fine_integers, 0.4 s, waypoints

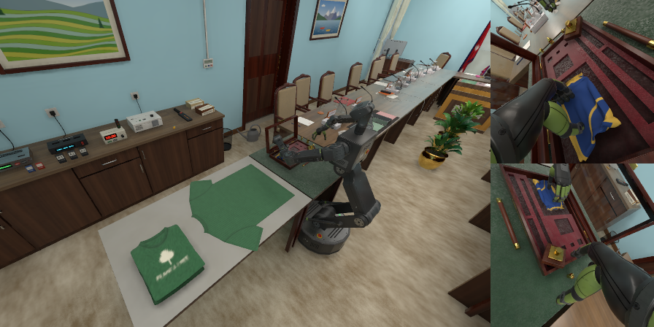R 392 -237 142, -12 -8 -99, 81 57 -14, 92, tips 15 -6 124, 23 98 127, 6 103 126, -10 40 66, -21 39 60. L 535 106 31, 0 3 -100, -1 100 3, 56, tips 15 -11 124, 21 -83 125, 4 -82 125, -12 -83 122, -28 -85 109. Base. Camera -379 1450 1147, 57 -54 -62, -66 -75 4
39245,-23749,14246,-14127,-27247,1930,9200,1532,-645,12427,2328,9825,12659,635,10285,12553,-992,3996,6618,-2135,3937,5965,53520,10637,3131,128,-31405,-411,5602,1542,-1132,12406,2080,-8254,12512,387,-8214,12534,-1223,-8277,12191,-2787,-8510,10926,0,0,0

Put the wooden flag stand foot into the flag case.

39991,-22108,12683,-13167,-27735,2304,8619,1533,-453,12405,2329,9886,12541,635,9813,12547,-994,4019,6620,-2123,3946,5971,52516,11046,8415,1189,-31405,-253,5570,1549,-1140,12408,2076,-8274,12512,392,-8262,12529,-1220,-8296,12193,-2767,-8539,10885,1,-3,0
